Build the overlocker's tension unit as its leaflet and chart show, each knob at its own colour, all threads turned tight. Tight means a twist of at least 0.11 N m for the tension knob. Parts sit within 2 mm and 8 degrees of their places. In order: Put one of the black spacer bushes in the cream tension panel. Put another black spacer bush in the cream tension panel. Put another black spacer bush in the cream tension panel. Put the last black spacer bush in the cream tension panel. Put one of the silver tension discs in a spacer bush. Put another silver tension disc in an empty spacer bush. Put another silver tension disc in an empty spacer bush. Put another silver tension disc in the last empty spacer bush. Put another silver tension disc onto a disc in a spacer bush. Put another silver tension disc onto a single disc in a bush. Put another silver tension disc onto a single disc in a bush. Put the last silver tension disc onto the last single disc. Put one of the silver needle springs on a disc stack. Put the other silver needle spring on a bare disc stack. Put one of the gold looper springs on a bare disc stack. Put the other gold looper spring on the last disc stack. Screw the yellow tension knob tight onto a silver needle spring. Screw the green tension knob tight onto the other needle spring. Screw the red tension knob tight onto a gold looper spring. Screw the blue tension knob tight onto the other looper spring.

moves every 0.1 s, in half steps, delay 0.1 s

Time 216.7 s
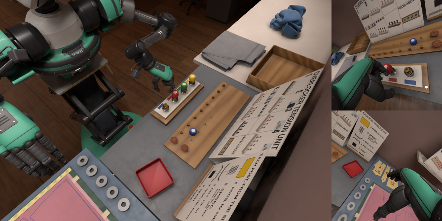C555 R428602296499600500577501436096t515488623i521606624m504606625r487607622l472604602e335595303 L497658392500600500400500509024t515482625i515429625m507456574r490460566l478461559e496628473

L541500501i499497501
L534498478i500496501
L522498463
L499498455i501498500
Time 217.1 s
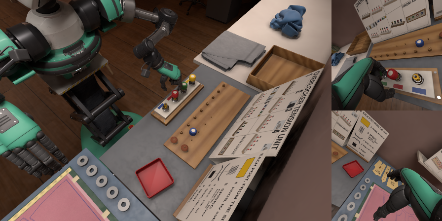C555 R428602296499600500577501436096t515488623i521606624m504606625r487607622l472604602e335595303 L503658387500600500400500509027t515482625i514422626m507456574r490460566l478461559e497626472

L479500459
L462500475i501504500
L453500495i501507500
L457500522i500509499
